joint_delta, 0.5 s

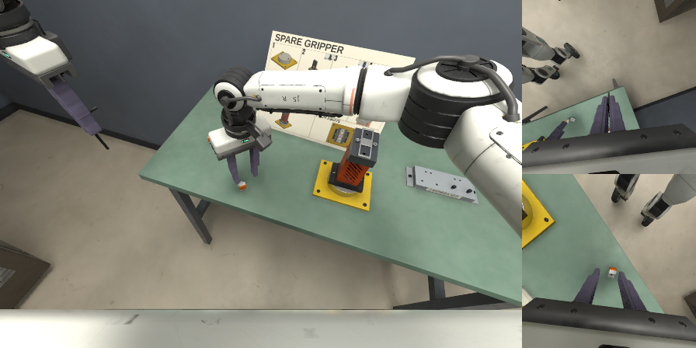R joints 86 -1 -102 67 -88 78 41, 486 44 877, -1 -1 -100, -45 89 0, 44. L joints 116 58 -109 92 -76 92 -1, 480 349 1056, 0 0 -100, 55 83 0, 4. Torso joints 400. Base. Head 0 54. Camera 143 0 1359, 58 0 -81, 0 -100 0

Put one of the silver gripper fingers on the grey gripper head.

R477476489470485478515500 L500500500500500500500496 B500500500 E500500
